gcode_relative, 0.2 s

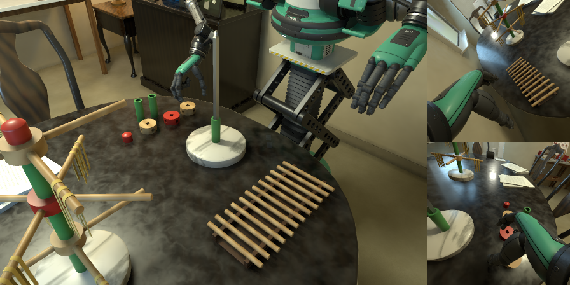R 481 -109 100, 10 45 -89, 98 -22 0, 73, tips 15 3 124, 24 91 125, 6 91 125, -10 40 66, -21 39 60. L 411 444 313, 0 0 -100, -100 0 0, 96, tips 15 12 123, 21 -106 124, 4 -106 125, -13 -107 122, -28 -104 102. Base. Camera 1019 674 627, -50 -61 -61, -78 63 0

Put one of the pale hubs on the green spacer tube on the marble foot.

T1 G91 G1 X-12.2 Y-36.5 Z-19.9 A1.1 B-0.2 C-5.1 S72.8
